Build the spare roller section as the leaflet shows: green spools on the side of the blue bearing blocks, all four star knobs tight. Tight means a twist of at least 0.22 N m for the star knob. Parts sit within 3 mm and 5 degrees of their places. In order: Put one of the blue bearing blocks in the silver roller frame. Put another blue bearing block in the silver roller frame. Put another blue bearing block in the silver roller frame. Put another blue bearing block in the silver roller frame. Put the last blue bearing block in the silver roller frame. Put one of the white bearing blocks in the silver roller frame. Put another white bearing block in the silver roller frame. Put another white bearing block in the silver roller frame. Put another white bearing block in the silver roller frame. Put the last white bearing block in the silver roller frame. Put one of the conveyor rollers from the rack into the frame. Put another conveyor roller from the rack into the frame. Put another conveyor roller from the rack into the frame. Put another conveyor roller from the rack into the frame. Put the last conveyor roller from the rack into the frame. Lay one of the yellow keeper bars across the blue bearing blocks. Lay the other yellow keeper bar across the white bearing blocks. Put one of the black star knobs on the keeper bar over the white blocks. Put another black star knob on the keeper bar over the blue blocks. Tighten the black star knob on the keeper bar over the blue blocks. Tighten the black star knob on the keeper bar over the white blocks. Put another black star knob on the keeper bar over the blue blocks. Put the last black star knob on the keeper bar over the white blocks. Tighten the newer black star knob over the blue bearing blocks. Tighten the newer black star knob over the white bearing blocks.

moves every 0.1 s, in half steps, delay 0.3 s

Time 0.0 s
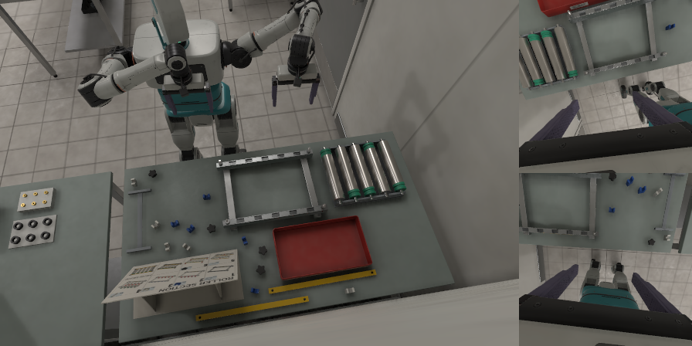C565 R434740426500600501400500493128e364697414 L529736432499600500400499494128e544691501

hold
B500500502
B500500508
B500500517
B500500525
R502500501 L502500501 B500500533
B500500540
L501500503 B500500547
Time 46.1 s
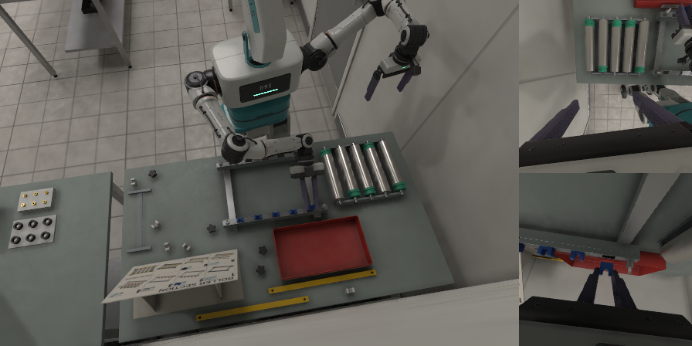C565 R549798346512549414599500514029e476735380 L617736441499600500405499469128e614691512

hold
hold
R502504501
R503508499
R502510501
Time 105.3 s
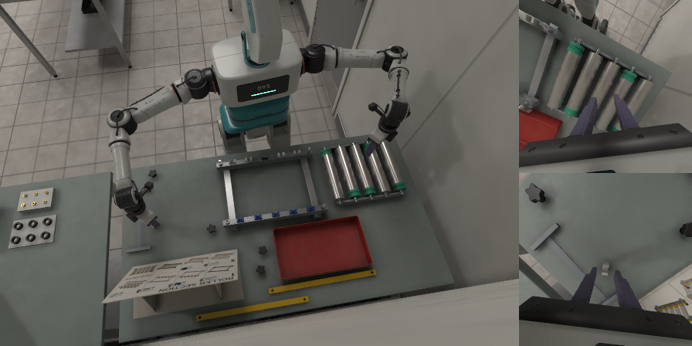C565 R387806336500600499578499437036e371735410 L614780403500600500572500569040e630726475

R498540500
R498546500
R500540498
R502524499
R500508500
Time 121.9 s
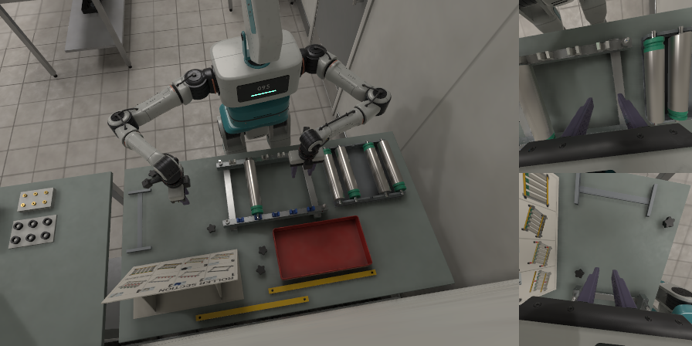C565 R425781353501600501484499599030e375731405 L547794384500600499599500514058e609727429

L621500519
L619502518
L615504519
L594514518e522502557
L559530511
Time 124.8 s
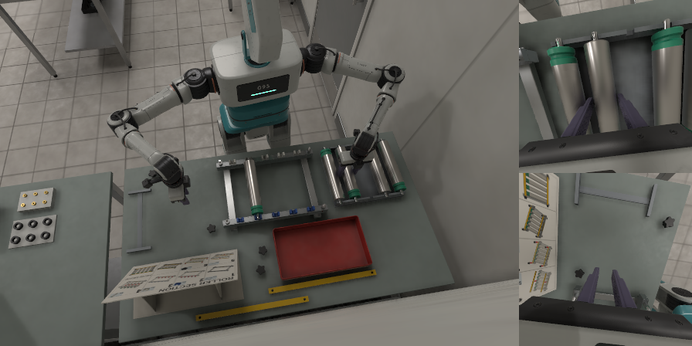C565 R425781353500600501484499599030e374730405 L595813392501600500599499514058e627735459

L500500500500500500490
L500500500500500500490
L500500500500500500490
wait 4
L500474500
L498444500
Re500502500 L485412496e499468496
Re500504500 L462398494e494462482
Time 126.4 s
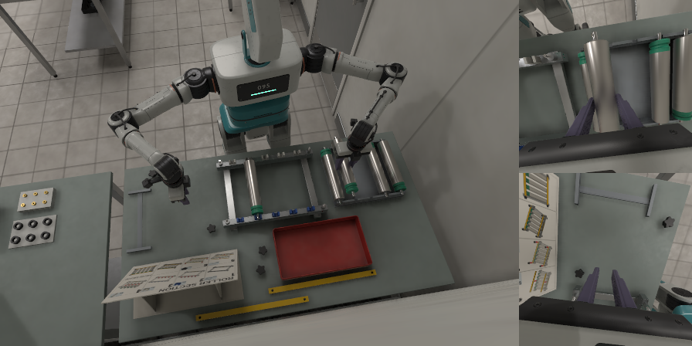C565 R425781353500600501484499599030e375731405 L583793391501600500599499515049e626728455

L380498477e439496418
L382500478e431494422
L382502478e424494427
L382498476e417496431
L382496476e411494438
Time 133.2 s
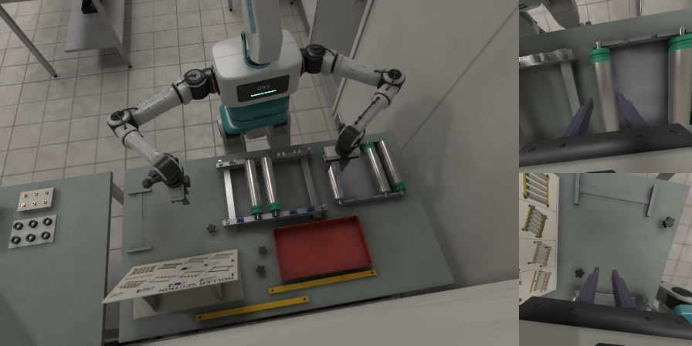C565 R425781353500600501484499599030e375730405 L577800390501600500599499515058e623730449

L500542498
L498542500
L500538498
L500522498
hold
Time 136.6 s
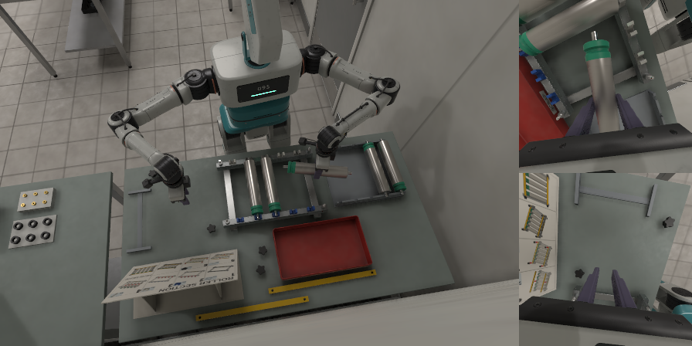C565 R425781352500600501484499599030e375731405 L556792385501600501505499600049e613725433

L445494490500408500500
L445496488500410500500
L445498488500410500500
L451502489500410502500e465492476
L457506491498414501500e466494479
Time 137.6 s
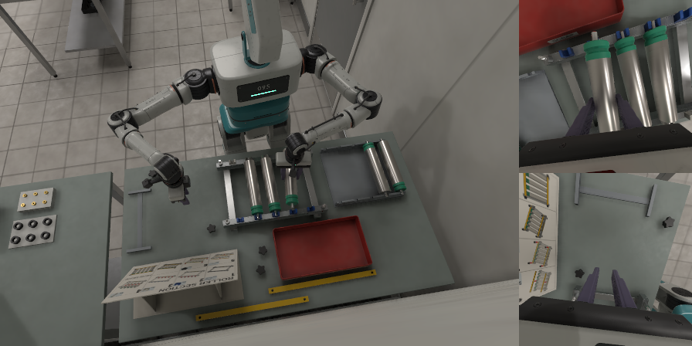C565 R425781353500600501484499599030e375731405 L527794380500600500400500491049e592722416

Le500502500
hold
hold
hold
hold
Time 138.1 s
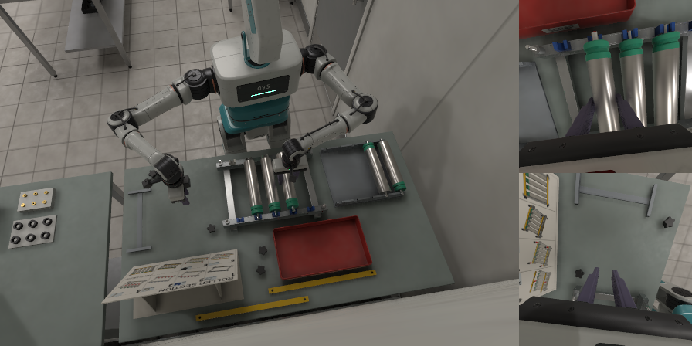C565 R425781353500600501484499599030e375730405 L525801379499600500401499485049e591725415

L500498500
L500502500
L501504502
L500506502
L500508500
L500508500
L500508500
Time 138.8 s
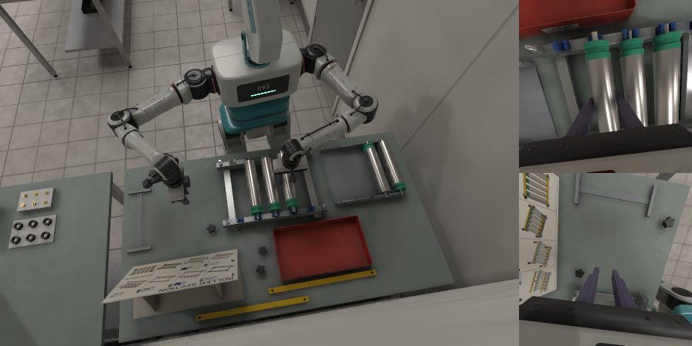C565 R425781352500600501484499599030e375730405 L526802379499600500401499486049e591726415

L500508502
L500508502
L500508502
L500506502
hold
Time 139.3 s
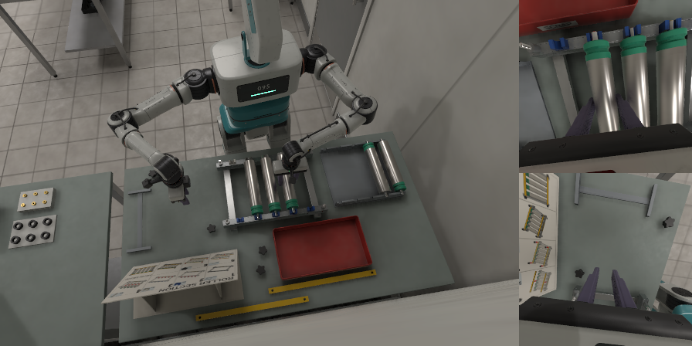C565 R425781353500600501484499599030e375730405 L526805379499600500401499486049e591728415

hold
L500500500500500500515
L500500500500500500509
hold
hold
L500498500
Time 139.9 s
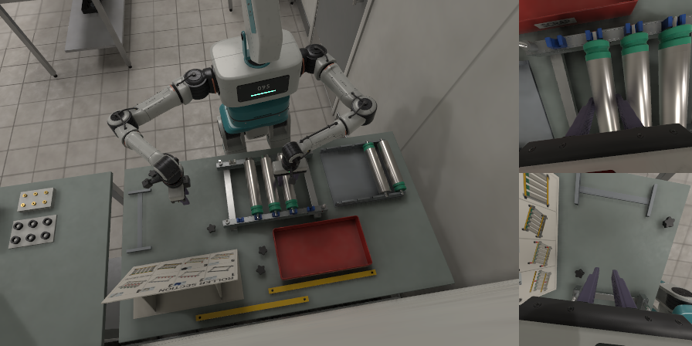C565 R425781353500600501484499599030e375730405 L526807379499600500401499486051e591728415

L502474500
L506444500
L528426503
L558426509e541460531
L589452515e566472550
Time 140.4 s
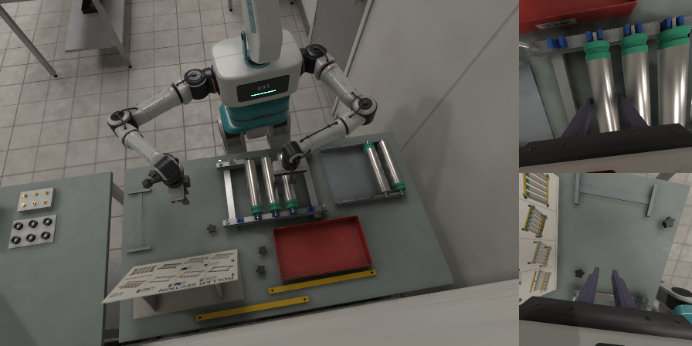C565 R425781353500600501484499599030e375730405 L526802379499600500401499486058e592725415

L612484521e582496567
L624502524e580504574
L628504523
L626502522
L626502522
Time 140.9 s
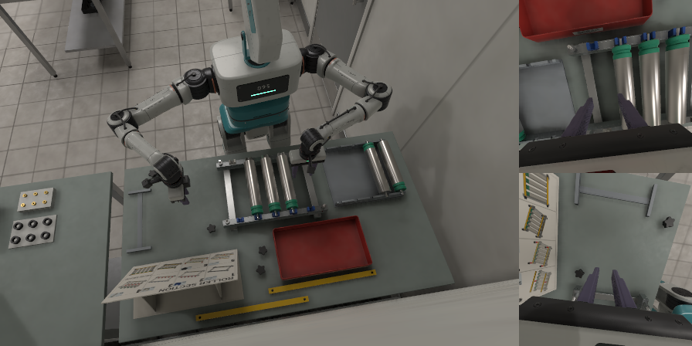C565 R425781353501600501484499599030e375731405 L547790383498600499401498486058e610721431

L625502520
L625502520e538506578
L626504522
L626502522
L625500522
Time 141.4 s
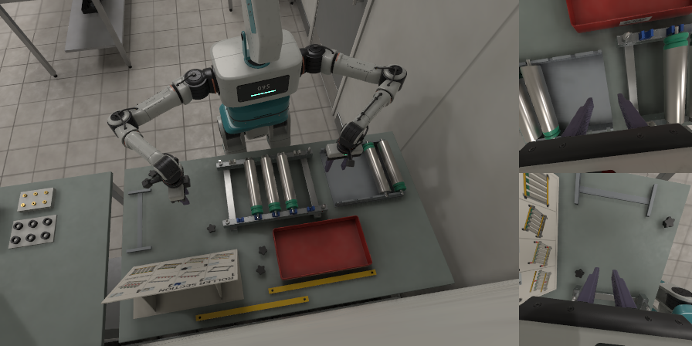C565 R425781353501600501484499599030e374731405 L579791389498600500401498486058e623724450

L625496522
L626496524
L625500526e506500534
L620510525
L610520520
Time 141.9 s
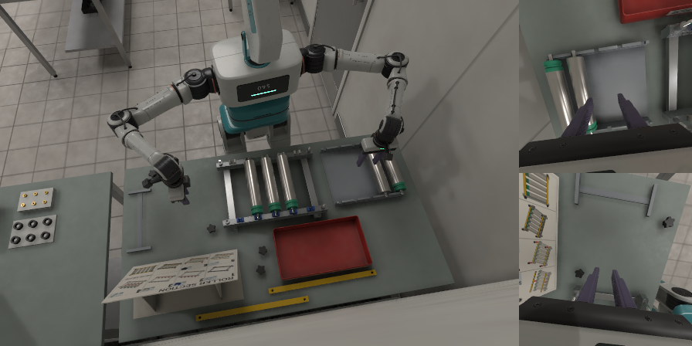C565 R425781353501600501484499599030e374730405 L613791395498600500401498486058e629726468

L576538511
L536550503
L511538499
hold
hold
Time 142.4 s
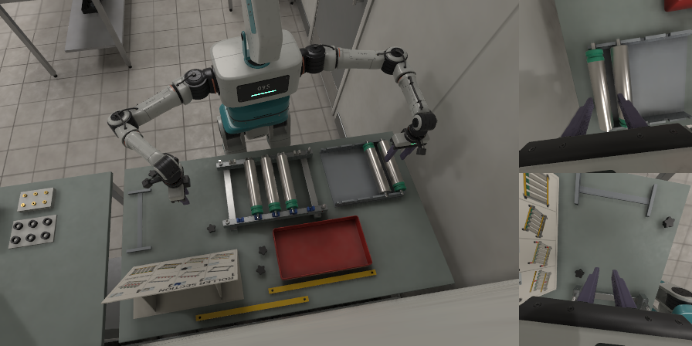C565 R425781353500600501484499599030e375731405 L643797401498600500401498486058e630729475

hold
L502518499
L504536499500498498500
L502544499
L500544498500500500500
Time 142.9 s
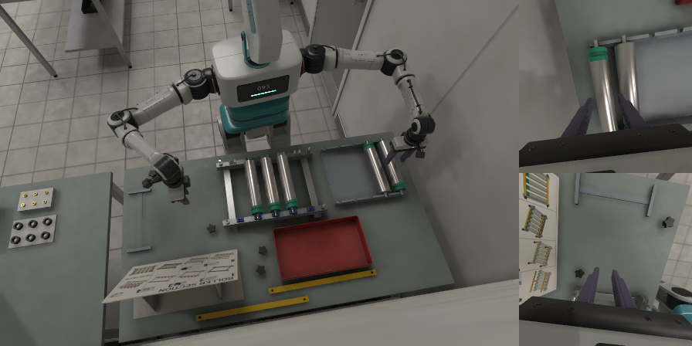C565 R425781353500600501484499599030e375731405 L644800401499600500401499486058e630729475

L500540498
L500536498
L499520498
L500506500
hold
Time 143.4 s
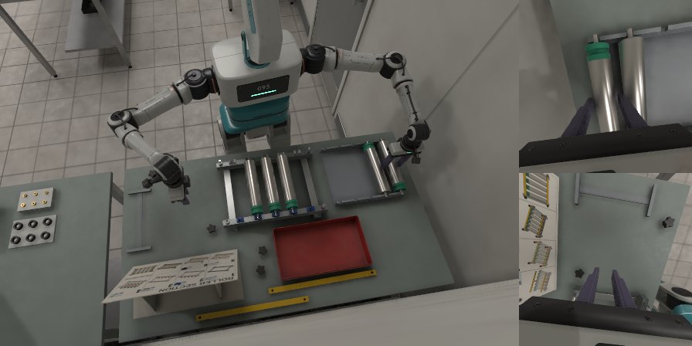C565 R425781353500600501484499599030e375731405 L645812401499600501401499485058e630733473

L500500500500500500460
L500500500500500500460
L500500500500500500460
hold
L500500500500500500460
L500500500500500500490
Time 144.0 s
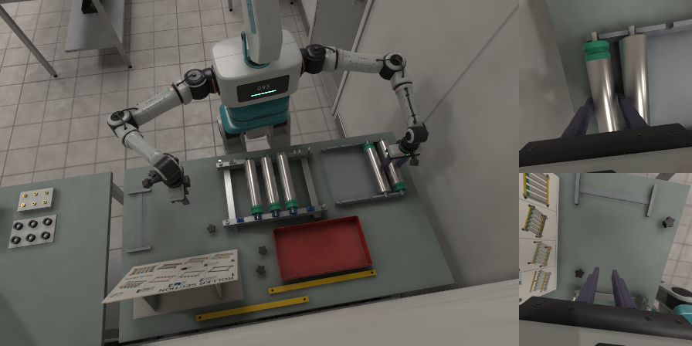C565 R425781353500600501484499599030e375731405 L644814401499600500401500485052e630733473

L500500500500500500490
L500500500500500500490
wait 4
L502472500
Re502500500 L500444498e500480506
L483412494e500474508
L459398491e499474504
L427420487e499484496
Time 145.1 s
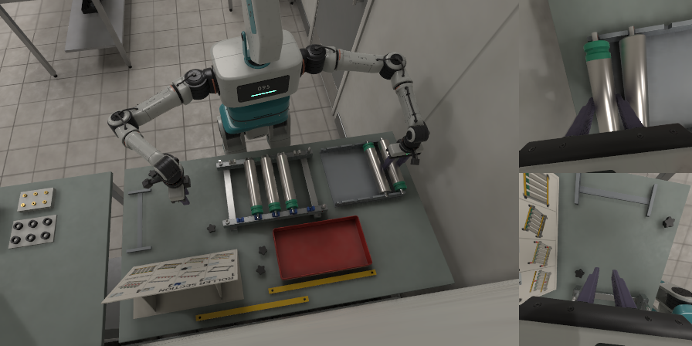C565 R425781352500600501484499599030e375731405 L645810401499600501401499485049e630732473

L399454482e497486487
L383480480
L377488481
L376490485
L378488485
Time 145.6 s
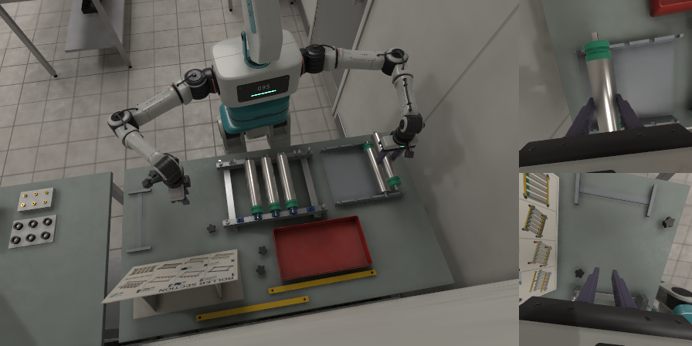C565 R425781353500600501484499599030e375731405 L627792397500600500401500485049e630727473

L378492483e485486447
L377498479e478482434
L380498475
L380498475
L380498477
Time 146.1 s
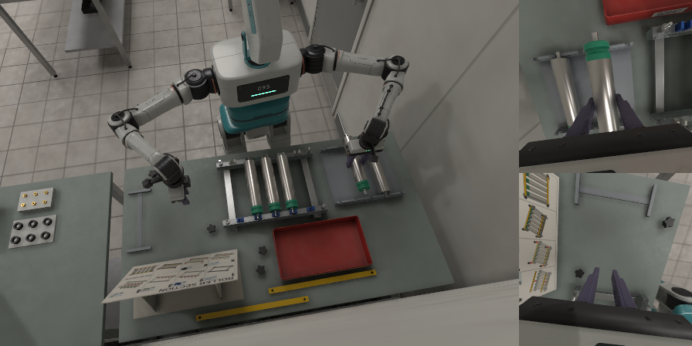C565 R425781353500600501484499599030e375731405 L594791392500600500401500485049e628725461

L380500477
L382498478e440490419
L389500482e440486429
L415512486
L442526491
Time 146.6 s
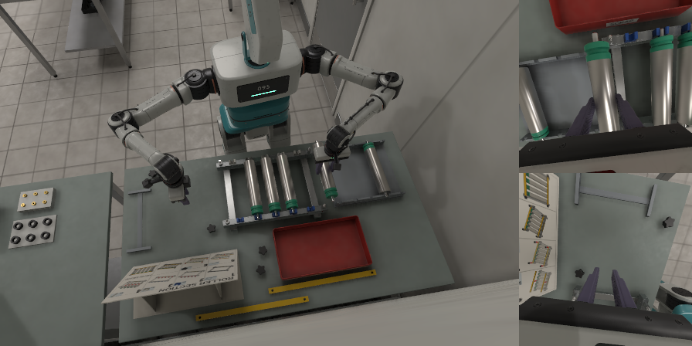C565 R425781352500600501484499599030e375731405 L558792385500600501401500485050e613722434

L470536494
L489538495
L498524500
hold
hold
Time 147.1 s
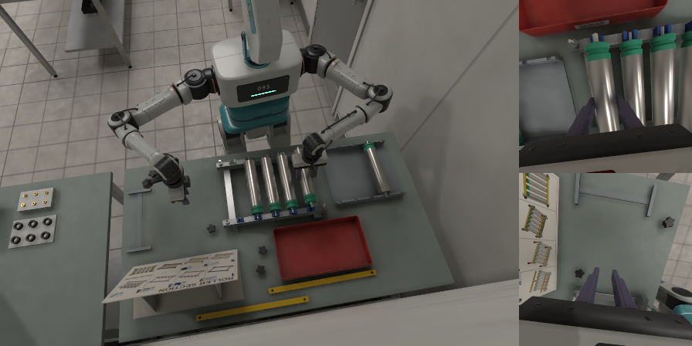C565 R425781353500600501484499599030e375731405 L544798383500600501401500485049e605723425

L500496500
hold
L500500498
L500504498
L500506498
L500506500
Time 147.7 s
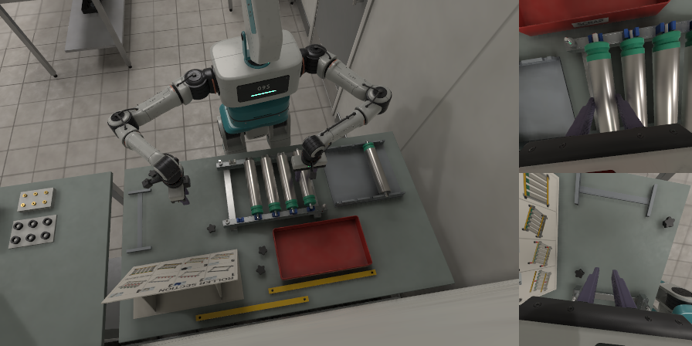C565 R425781353500600501484499599030e375731405 L544801382499600500401499485049e605726425

L500506500
L500506500
L500508500
L500508500
L500508500
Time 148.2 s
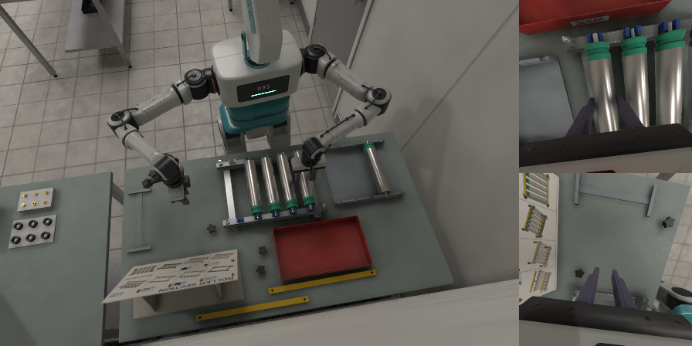C565 R425781353500600501484499599030e375731405 L544803382499600500401500485049e605727425

L500510500
hold
L500498498
L500498500
hold
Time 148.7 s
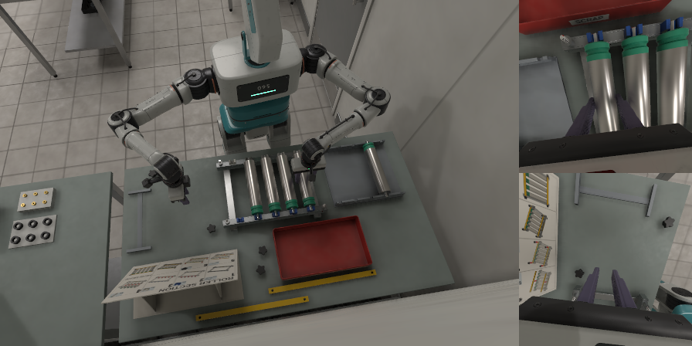C565 R425781353500600501484499599030e375731405 L544805382499600500401499485049e605728424

hold
hold
hold
L500498500500500500515
L500502502500500500509
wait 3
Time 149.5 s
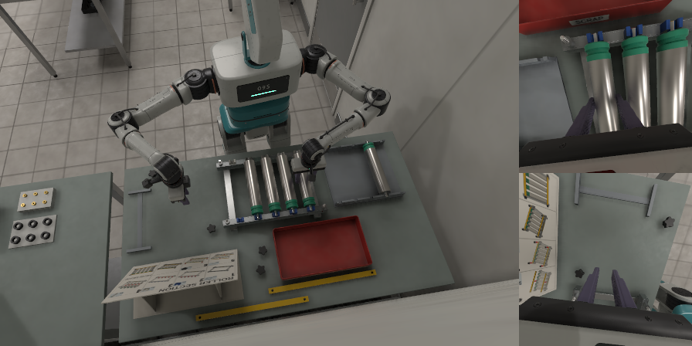C565 R425781353500600501484499599030e375731405 L544805382499600500401499485049e605728424

hold
hold
L500500500500500500504
hold
L502482499
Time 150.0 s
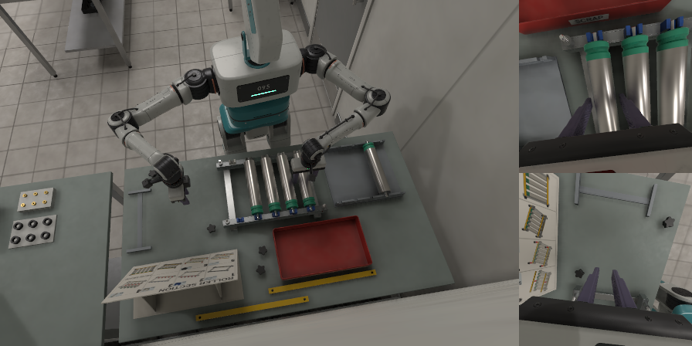C565 R425781353500600501484499599030e375731405 L544805382499600500401499485058e605728424

L506454500
L533442507
L575448513
L606470521
L622490525e562498580
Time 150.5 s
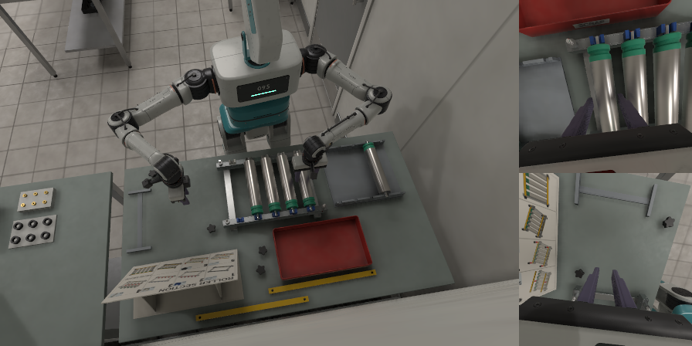C565 R425781353501600501484499599030e375731405 L547797382499600500401500485058e607725427

L625502526e557502585
L624502526e548506585
L622502525e539508580
L624504524e532510576
L626506522e524510568
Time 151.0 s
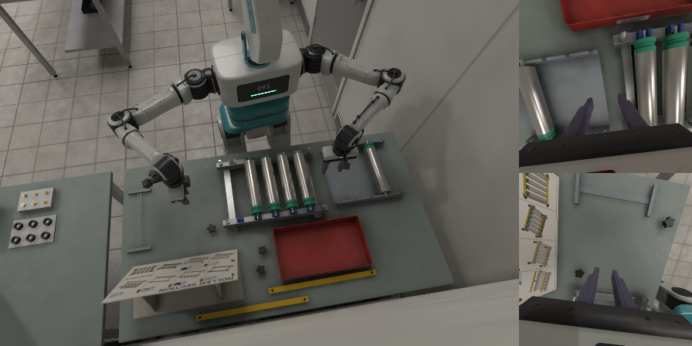C565 R425781353501600501484499599030e375731405 L575794388499600500401499485058e621724445

L628506523e518506565
L626504522
L622502523
L596514519
L560530509
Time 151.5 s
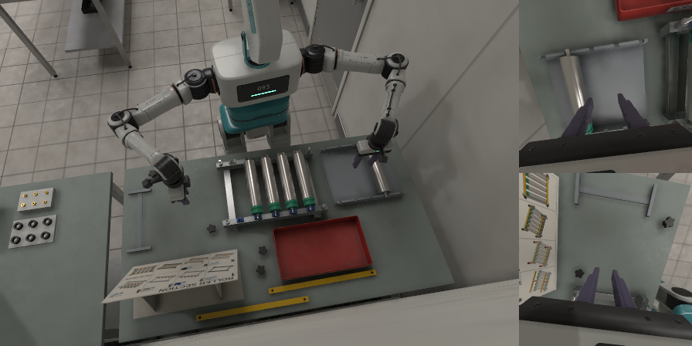C565 R425781353501600501484499599030e375731405 L613795396499600500401499485058e629727469

L528528503
L510514501
hold
hold
L496518499
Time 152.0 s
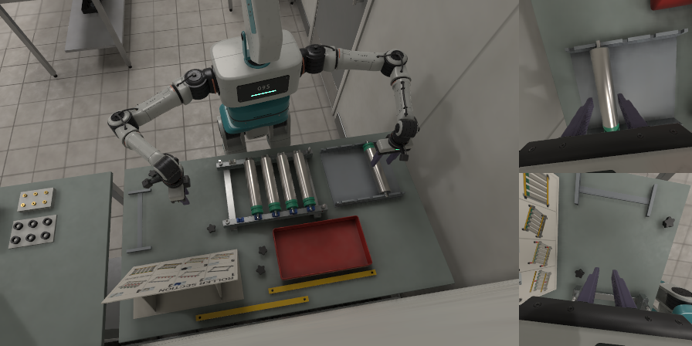C565 R425781353500600501484499599030e375731405 L628800399499600500401499485058e630729473

L494536500
L496546501
L500544502
L500542502
L500536500
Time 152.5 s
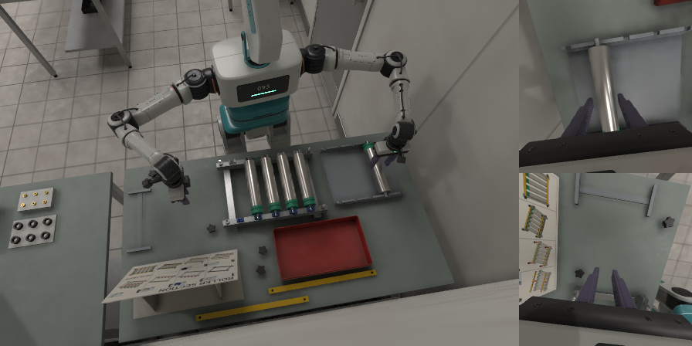C565 R425781353500600501484499599030e375731405 L627806399499600501401499485058e630731472

L500522500
L500508500
hold
L500500500498500500460
L500500500500500500460
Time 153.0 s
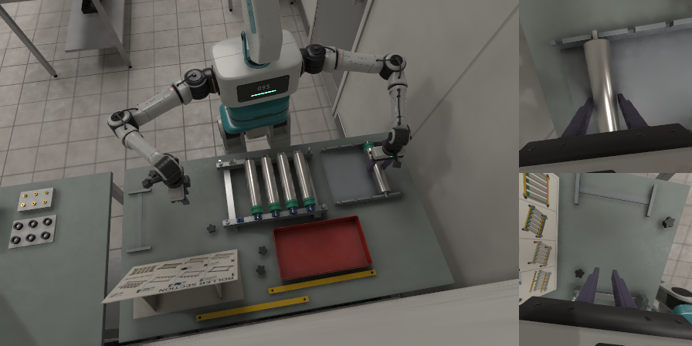C565 R425781353500600501484499599030e375731405 L627814399499600501401499485058e630733472

L500498500500500500460
hold
hold
L500500498500500500490
L500500498500500500490
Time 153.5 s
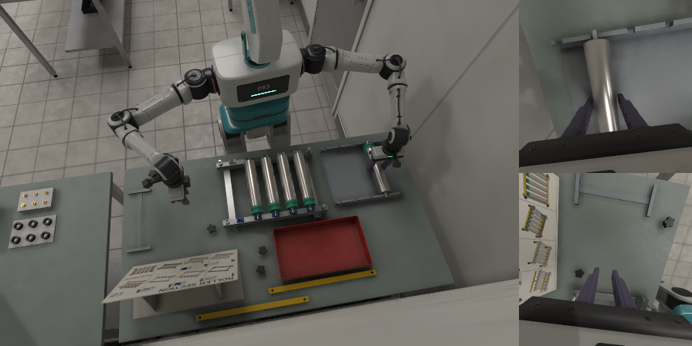C565 R425781353500600501484499599030e375731405 L627814399499600500401499485050e630733472

L500500500500500500490
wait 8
L502500500
hold
hold
L500472498
L501438496e500480502
L498400493e499472504
L497382497e499468504
L496396501
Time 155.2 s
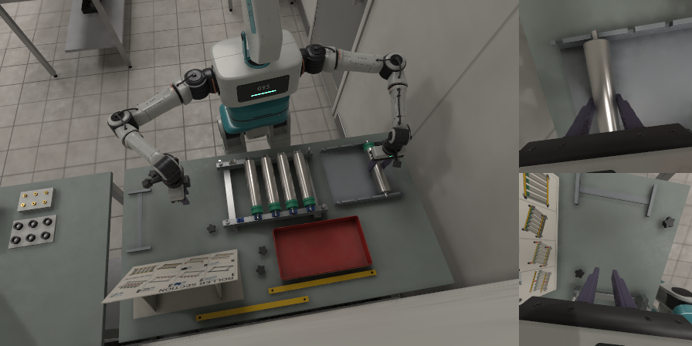C565 R426781352500600501484499599030e375731405 L628810399499600500401499485049e630731473

L496424501
L498462501
hold
L500496500
hold
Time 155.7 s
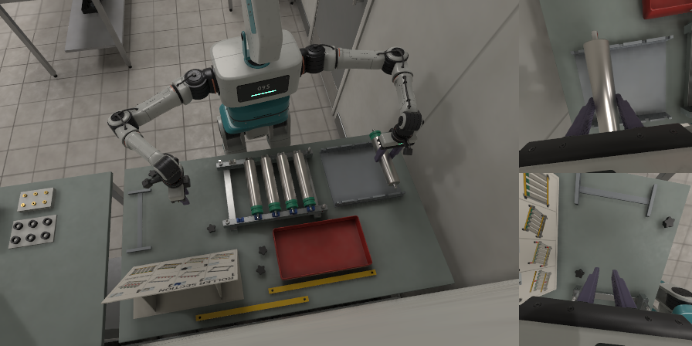C565 R425781353500600501484499599030e375731405 L627786398499600500401499485049e630725473

hold
B500500496
B500500488
B500500479
L498496500 B500500470
R498500502 L498496498 B500500462
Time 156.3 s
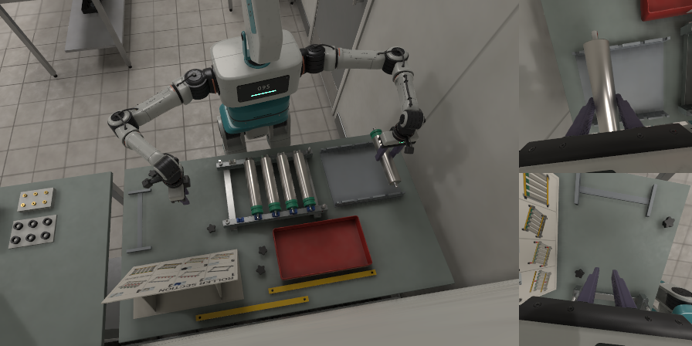C565 R424781353500600501485499599030e373731406 L627786397499600500401499486049e630725471

B500500454
R498500502 L498496500 B500500447
B500500441
L498496500 B500500436
B500500430
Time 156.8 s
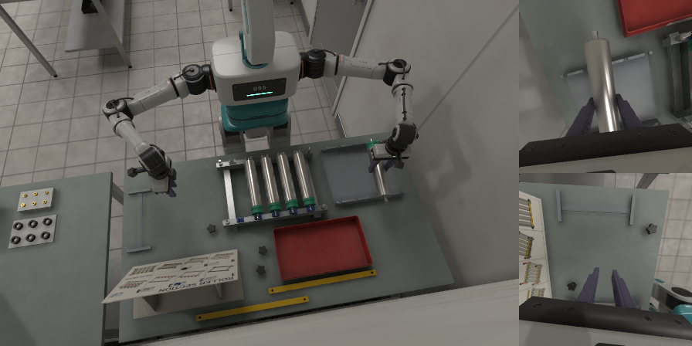C565 R407781364500600501499499600030e364731426 L614786379499600500400499500049e627725449

R498500502 L498496500 B500500426
B500500423
B500500421
B500500419
B500500418
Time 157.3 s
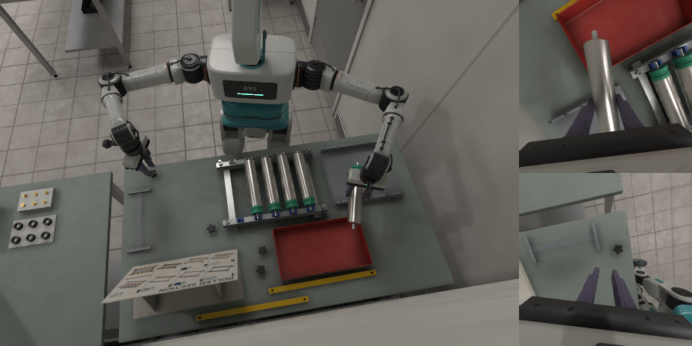C565 R380781390501600501525499597030e354731462 L583786351499600501403499526049e614725414

L498494501 B500500419
B500500421
B500500424
B500500427
B500500431
